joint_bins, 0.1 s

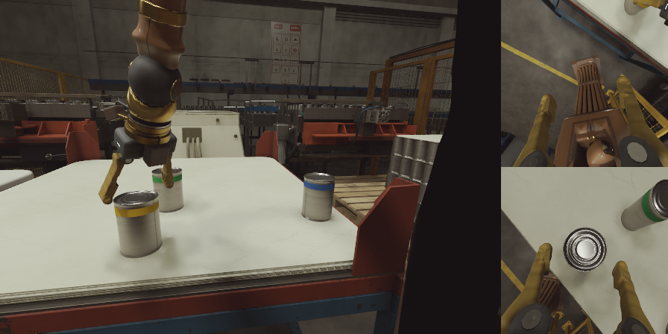R joints 135 0 -8 104 62 -6 -59, 564 -295 162, 46 -5 -89, -11 -99 0, 100. L joints 149 -9 45 78 -17 -74 49, 428 -46 376, 0 0 -100, 0 -100 0, 100. Torso joints 631. Camera 147 -76 309, 57 -79 -24, -81 -59 1

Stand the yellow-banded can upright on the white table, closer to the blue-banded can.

120 130 130 120 127 130 128 255 128 128 128 128 128 128 128 255 128
